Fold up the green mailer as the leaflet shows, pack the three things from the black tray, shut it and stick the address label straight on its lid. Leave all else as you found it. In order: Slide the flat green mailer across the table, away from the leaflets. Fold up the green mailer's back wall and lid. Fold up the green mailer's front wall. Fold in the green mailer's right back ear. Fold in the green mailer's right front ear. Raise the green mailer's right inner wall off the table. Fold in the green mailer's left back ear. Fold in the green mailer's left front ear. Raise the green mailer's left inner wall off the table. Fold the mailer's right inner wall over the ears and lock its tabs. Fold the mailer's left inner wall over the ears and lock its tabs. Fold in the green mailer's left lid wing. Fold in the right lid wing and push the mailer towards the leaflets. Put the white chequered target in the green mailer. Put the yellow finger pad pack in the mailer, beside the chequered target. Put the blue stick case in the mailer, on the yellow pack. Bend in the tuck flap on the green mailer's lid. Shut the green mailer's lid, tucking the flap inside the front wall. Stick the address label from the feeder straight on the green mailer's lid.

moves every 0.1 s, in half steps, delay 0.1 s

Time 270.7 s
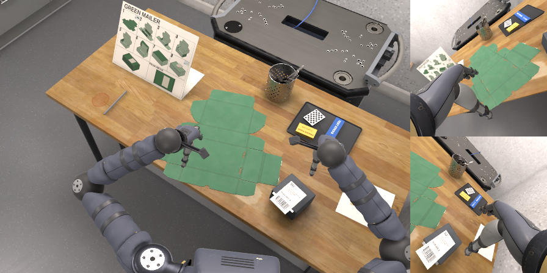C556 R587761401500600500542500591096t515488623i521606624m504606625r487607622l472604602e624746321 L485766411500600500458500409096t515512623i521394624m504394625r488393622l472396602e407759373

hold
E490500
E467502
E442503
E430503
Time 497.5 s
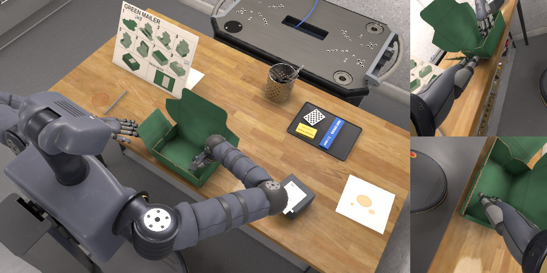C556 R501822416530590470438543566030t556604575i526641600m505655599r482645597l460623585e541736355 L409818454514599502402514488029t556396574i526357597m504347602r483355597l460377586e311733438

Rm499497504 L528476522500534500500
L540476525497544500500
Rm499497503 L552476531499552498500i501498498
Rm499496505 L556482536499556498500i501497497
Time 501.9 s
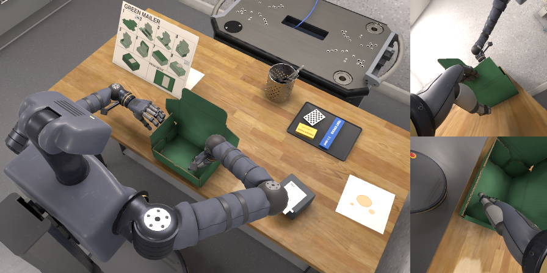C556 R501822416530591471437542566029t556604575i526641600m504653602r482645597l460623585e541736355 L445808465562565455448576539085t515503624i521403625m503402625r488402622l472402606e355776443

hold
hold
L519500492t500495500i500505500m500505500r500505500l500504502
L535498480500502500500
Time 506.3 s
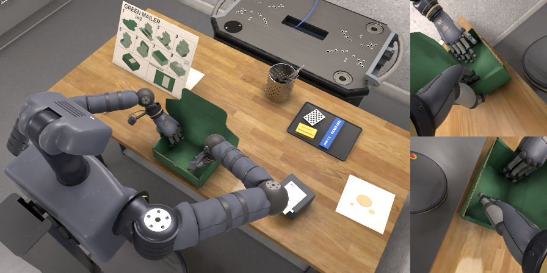C556 R500820415530590468440544567027t556604575i526641600m503649607r482645597l460623585e542736355 L458824457501600500420501560021t516470623i521434625m504434625r488435621l472411609e365767454

R441432503495524496500m501504495
R432442505494526499500m500506494 Lt502482494i499513496m500505498r500503499l500502501
R423450506496526501500m500507493 Lt502481493i499514496m500506498r500504499l500502500
R418456510497528500500 Lt502480493l500501500
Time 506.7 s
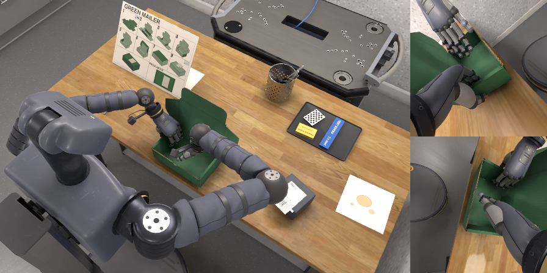C556 R488805415526588460453547574027t556604575i526641600m504649606r482645597l460623585e540729361 L458824457501600500420501560021t515470623i521435625m504434624r488435621l472413609e365767454

R415464512496528498500 Lt502479492i500515495
R416472516497526500500e458494562 Lt502478492l500501500
R418480522497524500500e454494563 Lt502477491i499516495m501506498
R419494531497516500500e445504564
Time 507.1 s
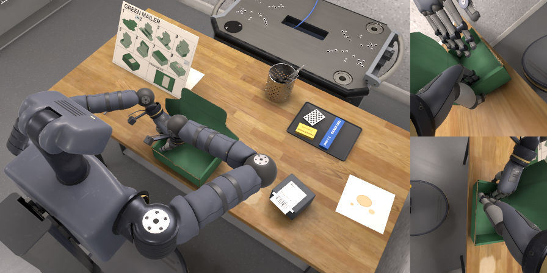C556 R469797417518587454469549581029t556604575i526641600m504653602r482645597l460623585e533728373 L458824457501600500420501560020t515470623i521435625m504434624r487436621l472414609e365767454

R426508534500510500500e443510558
R455510523500504500500e463510534
R484504509
R501502502
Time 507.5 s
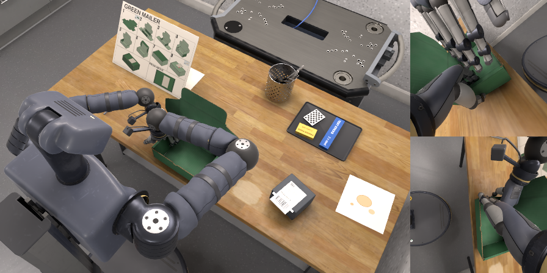C556 R454797423514587452476550583029t556604575i526641600m504653602r482645597l460623585e522729385 L458824457501600500420501560020t515469623i520435625m504434624r487436621l472416610e365767454

R503502500
hold
hold
hold
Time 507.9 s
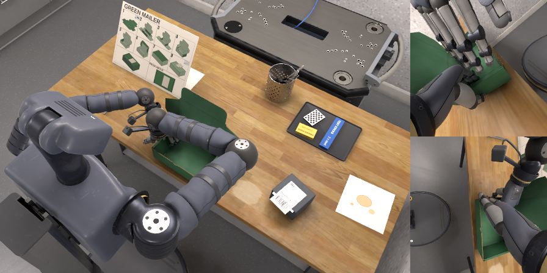C556 R454797423514587452476550583029t556604575i526641600m504653602r482645597l460623585e522729385 L458824457501600500420501560020t515470623i520435625m504434624r487436621l472416610e365767454

R502502503
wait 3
L497510502
L495510504500498503500
hold
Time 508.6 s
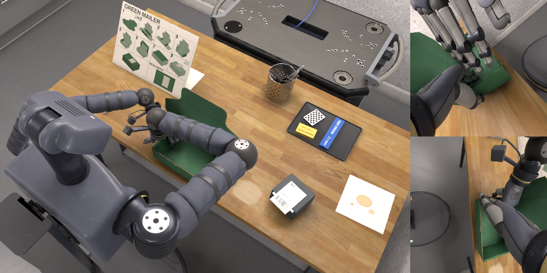C556 R454797423514587452476550583029t556604575i526641600m504653602r482645597l460623585e522729385 L458824457501600500420501560020t515470623i520435625m504434624r487436621l472416610e364767454

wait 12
Lr501505499l500501500
hold
hold
L497502502
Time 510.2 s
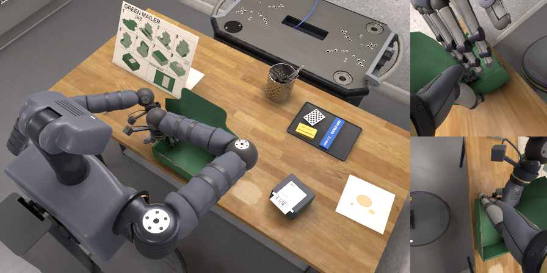C556 R454797423514587452476550583029t556604575i526641600m504653602r482645597l460623585e522729385 L458824457501600500420501560019t515469623i520435625m504434624r488436621l472417610e364767454

L497496500
L500496500t503475491i500519494m500509498
hold
Lt503474490r500504499
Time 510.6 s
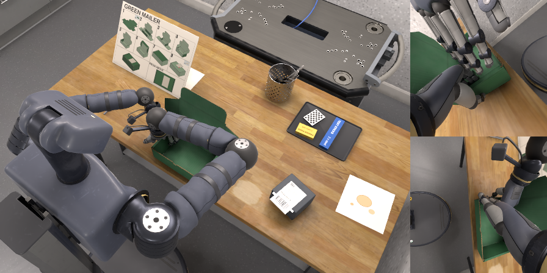C556 R454797423514587452476550583029t556604575i526641600m504653602r482645597l460623585e522729385 L457823457500600500420500559016t515469623i521438624m504437624r488438621l472417610e364767454

hold
R500500500 Lt503475490i499516494m500506498r500503499
hold
hold
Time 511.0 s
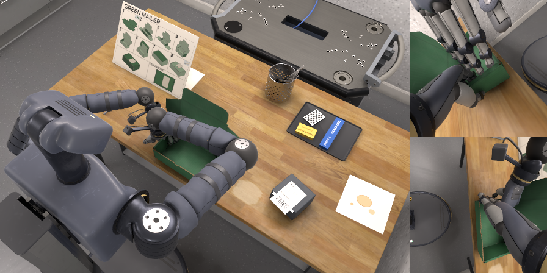C556 R454797423514587452476550583029t556604575i526641600m504653602r482645597l460623585e522729385 L457823457500600500420500559005t516462622i521442624m504441624r488441620l472417610e364767454

Lt502482493i499516495m500505499r500503499
Li499516494
Lt502481492i499517494m500507498
Lt503478491i499517493
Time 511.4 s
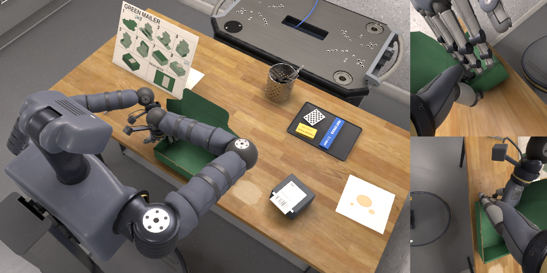C556 R454797423514587452476550583029t556604575i526641600m504653602r482645597l460623585e522729385 L457823457500600500420500559004t516462622i521443625m504442624r488442620l472417610e364767454

hold
L499498498
hold
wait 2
R504512492 Lt502483493i500515494m500506498r500501500
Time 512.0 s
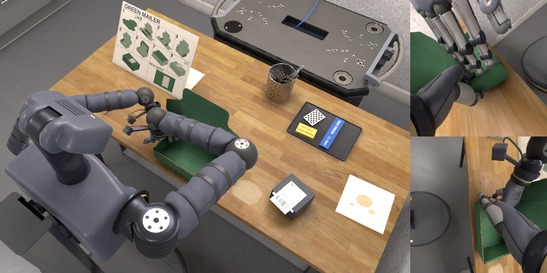C556 R454797423514587452476550583029t556604575i526641600m504653602r482645597l460623585e522729385 L457823457500600500420500559004t516462623i521443625m504442624r488442620l472417610e364767454

R511526485 L500502497t501487495i500513496m500504499
R514530482500498500500 Lt501489496i499511496
R513530483 L502502499t500491497i498510497m501503499
R513532481500498500500 L502500499t500491497i499509497m501502499r500499501
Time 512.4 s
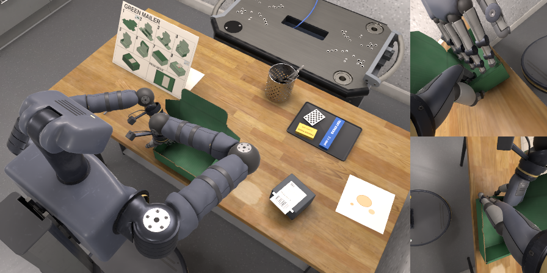C556 R456802421514587453475549583030t556604575i526641600m504655600r482645597l460623585e524732383 L457824457500600500420500559005t516463623i521443625m503443625r488443620l472417610e364767454

R513536481 L502500499t500492498i500508497
R511530487m499494507
Lt501492497i499506497m500501499
Rm497491511 Li499505498l500499500
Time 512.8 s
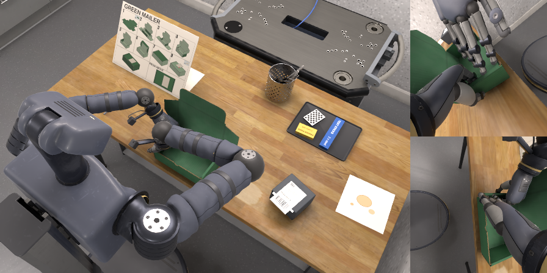C556 R458805418513590458474544586033t556604575i526641600m506661591r482645597l460623585e527734379 L457824457500600500419500559006t515465624i521445625m504444624r488442621l472417610e364767454

Lm499500500
R503510498m497491512 Lt501494498i500504498
R506484505485504496500m497489514 L500500503499498498500t500498500i500502500m501500500l500501500
R511460512485506496500m497489514 L497498502499496498500t500501500i500499500m501500500r500499500l501500500
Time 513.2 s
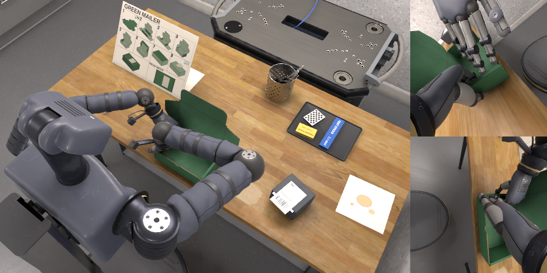C556 R458805418513590458474544586032t556604575i526641600m505660593r482645597l460623585e527734378 L457824456500600500419500559006t515464623i521444625m503443625r488442621l472416610e364767454

R527454503490514497500m499490511 L494496502500494500500t500503501i500498500m501498500r500497500l500498500
R545466487497522500500m501500500e532472469 L494490502t500504500i500497499m500497499r500496500
R563494474500528500500m502504497 L496460501t500505500i500496500m500496500r500495500l500496500
R571520476503530500500m501505495 L497428500500498500500t500507500i500490500m500491500r500492500l500495499
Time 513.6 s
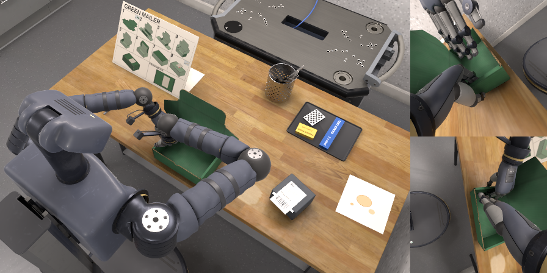C556 R465797417508588453485548587027t556604575i526641600m504650606r482645597l460623585e531729376 L456822457501600500418501557012t515468624i521441625m505440624r488438621l472414610e362767454

R567548486501532502500 L500412500m500492501r500493500l500497499
R553562499500532500500 L498418501t500504501m499494501l500501500
R530544503499520498500m500499500 L498450501l500502500e499476516
Rm500499500 L498484501t500502500l500502499
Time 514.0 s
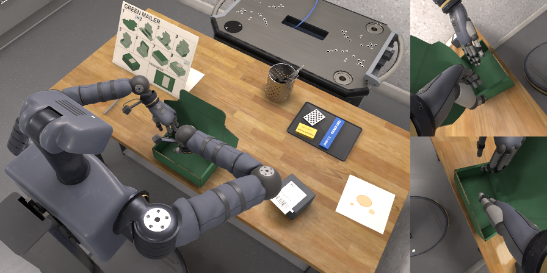C556 R478807415497588453505547588028t556604575i526641600m504651606r482645597l460623585e538733364 L456804457501600500417501556028t515474624i521432625m504432625r488431621l473414610e360761458

Rm500503495 Lm500499500l500502499
Ll499504499
Ll499502500
Ll500506500
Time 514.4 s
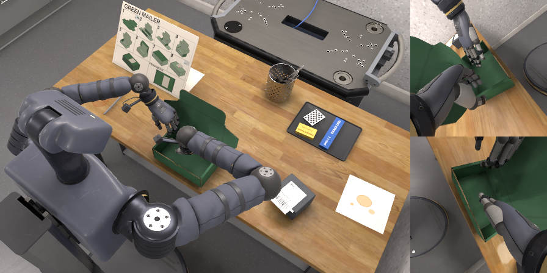C556 R478808415497588453506547588027t556604575i526641600m504650607r482645597l460623585e538734364 L456804457501600500417501556030t515476624i521431625m504431625r488431621l472419610e360759459

Ll500507500
R499498498 Ll500508499
Rm500499500
Rm500503496 Ll500502500
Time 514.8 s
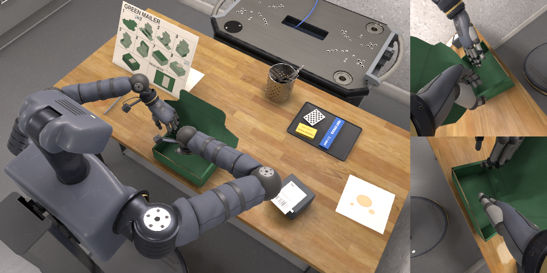C556 R478807415497588453506547588027t556604575i526642600m504650606r482645597l460623585e538734364 L456804457501600500417501556030t515476624i521431625m504431625r488431621l472427609e360759459

hold
hold
Lt505498501i500495501m500499500
Lt529485498i501477500m500488503r499494502l500499500
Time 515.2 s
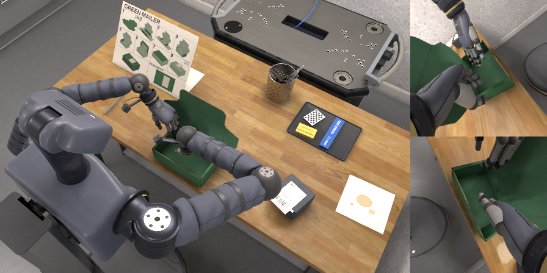C556 R478807415497588453506547588027t556604575i526642600m504650607r482645597l460623585e538734364 L456804457501600500417501556030t515476624i521431625m504431625r488431621l472428609e360759459

Lt547465485i503451491m500457502r498477502l497491499
Lt545448468i504443480m500439492r496447493l492473494
Lt519441457i504456477m501439478r496437478l490459483
Lt494453463r497457479l492466482
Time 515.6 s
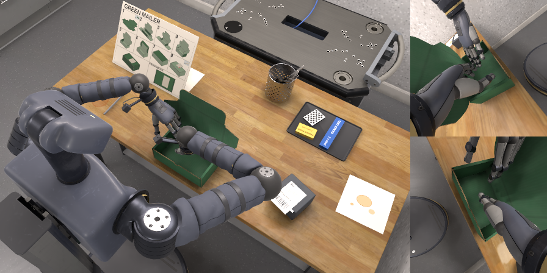C556 R478807415497588453506547588027t556604575i526642600m504650606r482645597l460623585e538734364 L456804457501600500417501556042t569434603i524375613m504377624r484390621l467408606e360760459

Lt486474481i501491492r499481486l496478483
Li501493494m500491491r500492492
Lt494497499i501495495l499495495
R500504500 L489492498492488503500r500497496
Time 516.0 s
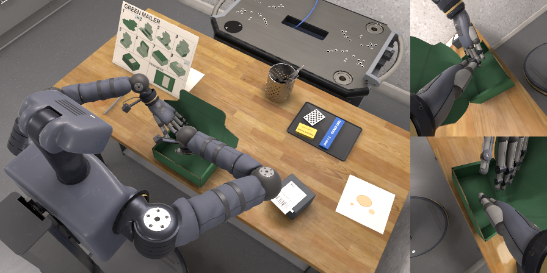C556 R478807415497588453506547588027t556604575i526642600m504650606r482645597l460623585e538734364 L456804457501600500417501556029t558398575i527358598m504349605r483357600l461379587e360759459

R500510497 L466480495474468509500t498499499
R499514498 L450472492462454513500i500501500
R499516498 L444470491459450512500i500501500
R499516498 L446472490459450512500i500497496
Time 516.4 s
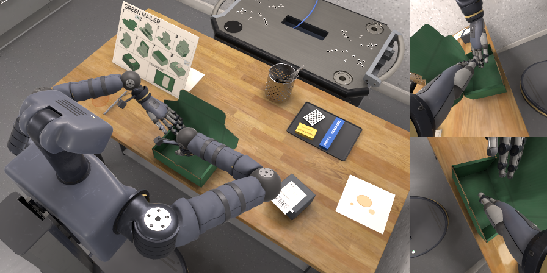C556 R478810415497588453506547588027t556604575i526642600m504650606r482645597l460623585e537735364 L448799455497598479406504533027t555396574i527361602m504347602r483355597l460377585e353758458

R500516497 L447472491458450513500
R500516497500502500500 L447472491459450515500
R499516498 L447472491459450515500
R499514498 L451474494459450512500
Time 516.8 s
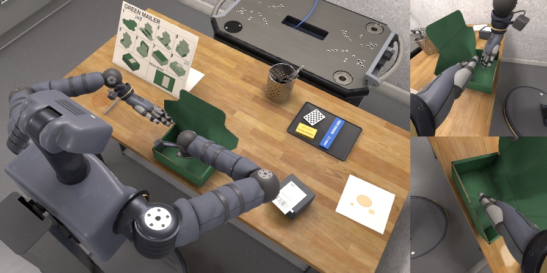C556 R478813414496588453507547588027t556604575i526642600m504650606r482645597l460623585e537737364 L437792452502587450400498494028t555396574i526360601m504347602r483355597l460377585e338752454

R499514498 L460476499459450512500
R499514498e498504501 L476476508458450513500
R500514497e498504501 L490478517458450513500
R502514499e500502500 L503480525459450512500
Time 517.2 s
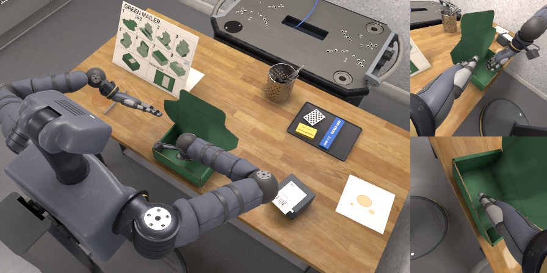C556 R478816414496588453507547588027t556604575i526642600m504650606r482645597l460623585e536738364 L430786452518568429410482460028t555396574i526360601m504347602r483355597l460377585e326744449

R500514497 L514480529459450512500
R499512498 L521482532461450514500
R499512498 L523482532461450514500
R500512497 L531484532462454513500
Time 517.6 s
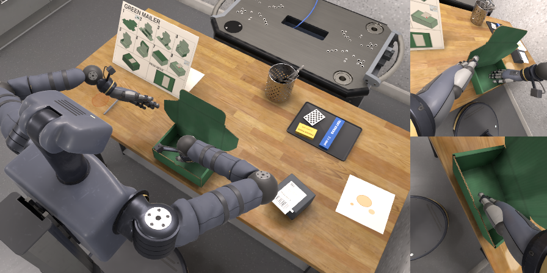C556 R478819414496588453507547588027t556604575i526642600m504650606r482645597l460623585e536740364 L434781458541548423433458439028t555396574i526360601m504347602r483355597l460377585e324741449

R500514497m500504495 L539486531467460509500
R502516496m501504495 L552492531474468509500e535518521
R502520496m501504494 L571500533482478506500e555530529
R502520496m501504494 L564504528490488503500
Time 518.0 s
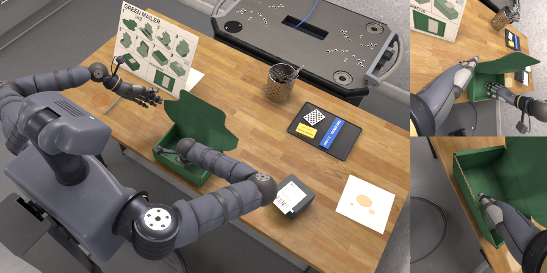C556 R477821413497589456507545589028t556604575i526642600m504651605r482645597l460623585e536741363 L444778465559534427454440435028t555396574i526360601m504347602r483355597l460377585e328743452

Rm501503494 L532504514
R502516499491500501500m501503494
Rm501503494
Rm501502495 L500502503
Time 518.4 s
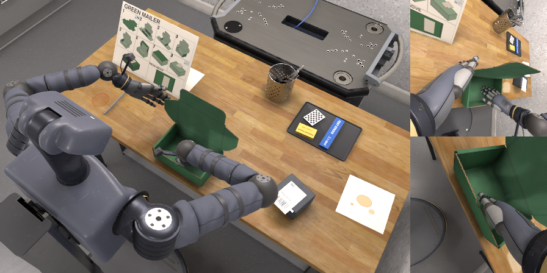C556 R477821413497590458507543590029t556604575i526642599m504653602r482645597l460623585e536741362 L451778467561533428457438435028t555396574i526360601m504347602r483355597l460377585e335747455

Rm502502494 L502502503
hold
Rm502501496 L504502505
Rm501500499
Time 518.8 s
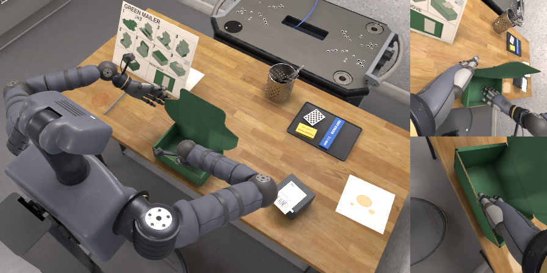C556 R478822413497590457507544590030t556604575i526642599m505656596r482645597l460623585e536742362 L451778468561533428457438435028t555396574i526360601m504347602r483355597l460377585e335747455

Rm501500501 L502502503
Rm501499503
Rm501499504
Rm500498504
R502510499m500498504
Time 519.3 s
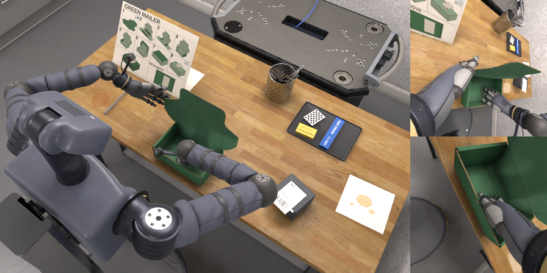C556 R478822413497590456508544590031t556604575i526642599m505657595r482645597l460623585e536742363 L451779468561533428457438435028t555396574i526360601m504347602r483355597l460377585e336747455

R502516499m500497504
Rm500497505
R502516499
Rm501496506
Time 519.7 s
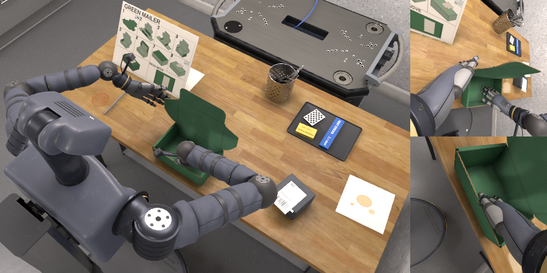C556 R477822413497591458507542590031t556604575i526642599m504657597r482645597l460623585e536742362 L451778468561533428457438435028t555396574i526360601m504347602r483355597l460377585e336747455

hold
hold
Rm501496506 L501500502
L503498498
Rm502494508 L497498475
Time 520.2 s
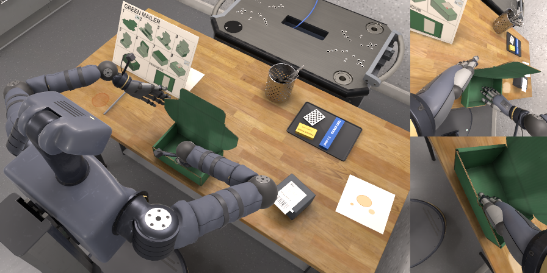C556 R477822414497591459508541591031t556604575i526642599m504656598r482645597l460623585e536742362 L451778468561533428457438435028t555396574i526359601m504347602r483355597l460377585e336747455

Rm502492509 L485496449
L480498438
L483500443500498500500i501497496
L496502446498492501500
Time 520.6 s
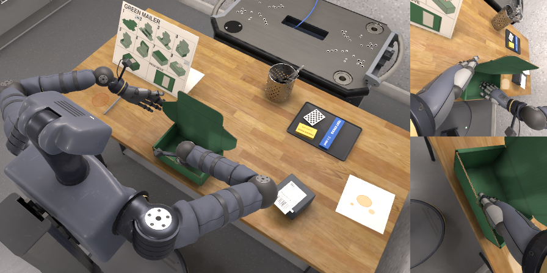C556 R477822414497591459508541591030t556604575i526642599m504655600r482645597l460623585e536742362 L448777458562533428457438434028t555396574i526359600m504347602r483355597l460377585e330744453

Rm502493508 L510500446498486501500i501498496
L523496449500490500500i501498496
Rm502492508 L532496455499496498500i501498496
L540498464i501499497
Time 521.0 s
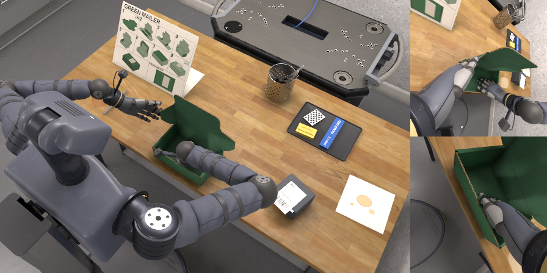C556 R477822414497591459508541591030t556604575i526642599m504655600r482645597l460623585e536742362 L449777447567533434463438431030t555396574i526357597m504346601r483355597l460377585e328743451

Rm502492509 L543500471i501500498
Rm503492509 L549498482i501503501
Rm503491510 L554498496i501500497
R503516493 L558500512
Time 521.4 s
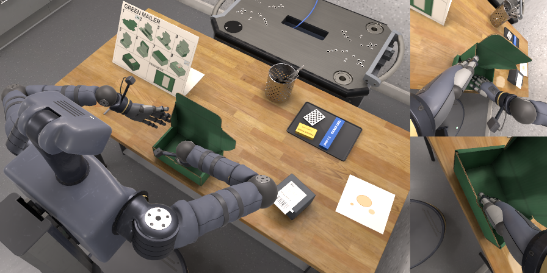C556 R477822414497591459508541591030t556604575i526642599m504655600r482645597l460623585e536742362 L458776440568533434463438431030t555396574i526355595m504347602r483355597l460377585e335750453

L559502527i501500497
L556506536
Rm502490510 L552510541i502501501
L546514543i502501502e544506513
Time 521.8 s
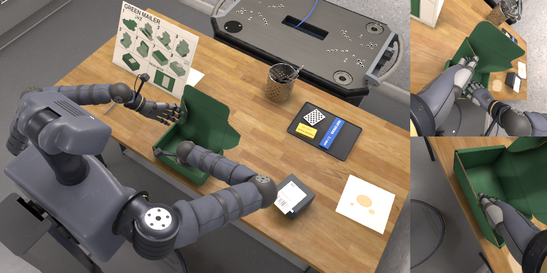C556 R477822414497591459508541591030t556604575i526642599m504655601r482645597l460623585e536742362 L469777445567533434463438431030t555396574i526355592m504347602r483355597l460377585e348756457

L538518542i502500502
Rm502490511 L524514530i500501503
L511508515i499501504m502499499
Rm502489511 Li498502504m503499499
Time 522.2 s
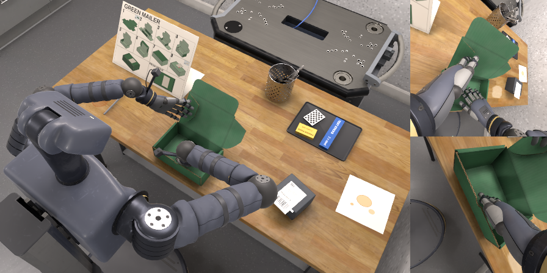C556 R478822414497591459508541591030t556604575i526642599m504654601r482645597l460623585e536742362 L477779452567533434463437431029t555396574i528356594m502348603r483355597l460377585e355757458

Rm502490511 Li499500502m504498499
L481496484m504498498
Rm502489511 L449486460m505498497
Rm502488511 L425484458i500500499m503498497
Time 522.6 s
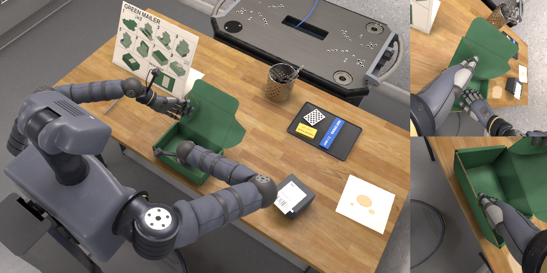C556 R478822414497591459508541591030t556604575i526642599m504655601r482645597l460623585e536742362 L475779451567533434463437431029t555396574i527356597m504348604r483355597l460377585e354757458

L416488472i500501500m501497497
L412492494
R501516492 L412496514500502500500m498501501
R507488493 L430504506510516507500i500499500
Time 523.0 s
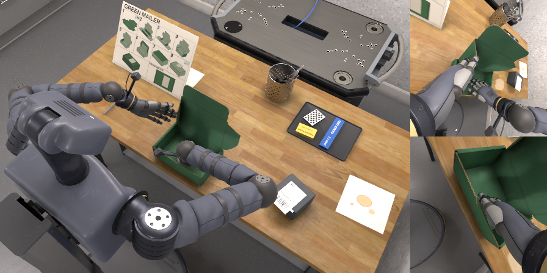C556 R478822414497591459508541591030t556604575i526642599m505654601r482645597l460623585e536742362 L458776445568533434463438431030t555396574i527357597m507345600r483355597l460377585e336749454

R514448495487500502500m502488512 L454510481523534515500
R524420495m500493507 L471514464531546522500m499500500
R534412485497500502500m499505495e529444472 L475514459534550523500
R538418475500504507500m498509491e535444450 L479514461534550523500
